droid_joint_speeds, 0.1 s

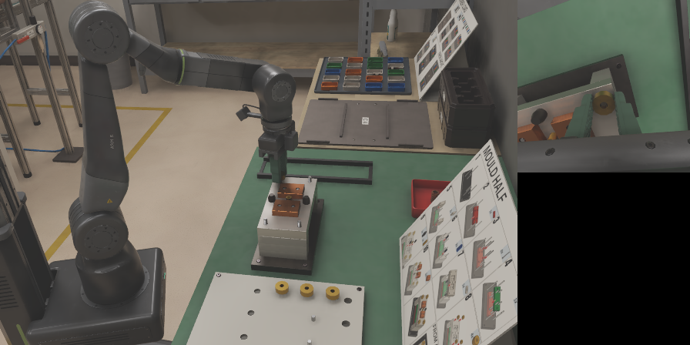R joints -16 20 88 0 72 -132, 488 57 97, 0 0 -100, 53 85 0, 25. Torso joints 354. Camera 349 -964 742, 7 85 -53, 99 -13 -7

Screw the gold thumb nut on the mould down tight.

[0.00, 0.00, 0.01, 0.00, -0.01, 2.20, 1.00, 0.000]
